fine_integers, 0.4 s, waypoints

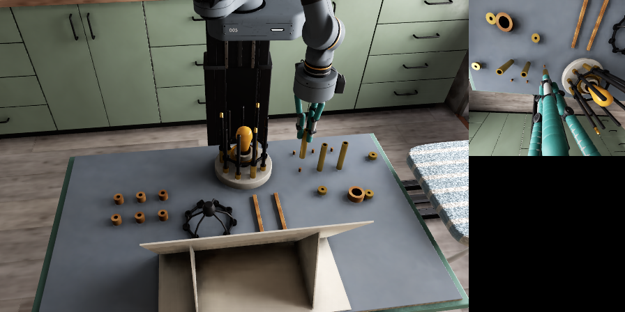R 452 164 154, 0 0 -100, 84 -55 0, 15. Base. Camera 1279 -61 863, -72 3 -69, 3 100 1
45244,16439,15385,27616,14947,29,1541,0,0,0

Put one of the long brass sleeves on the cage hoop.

45164,15280,22128,27304,15519,77,1072,0,-4,0
